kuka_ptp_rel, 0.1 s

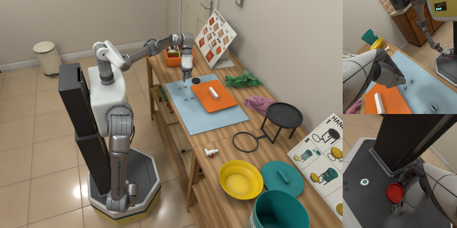R joints -15 34 -67 68 -96 25 57, -2 -144 279, 0 1 -100, -38 93 1, 69, tips 12 9 134, 26 93 135, 7 93 136, -11 43 71. L joints 60 53 -25 122 113 -88 -22, 497 117 994, 0 -4 -100, 23 97 -4, 0, tips 17 -43 135, 18 -57 136, 7 -47 73, -11 -44 64. Torso joints 585. Base. Camera 83 -1002 1919, 20 66 -72, 96 -28 0

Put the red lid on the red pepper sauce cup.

R: PTP_REL {A1 0.51, A2 0.16, A3 -0.42, A4 0.05, A5 -0.46, A6 0.54, A7 -0.17}
R: GRIP(68.2)
L: SET_thumb({thumb_x 0.0, thumb_y -3.0, thumb_z -1.0})
L: SET_index({index_x 0.3, index_y 3.1, index_z -1.2})
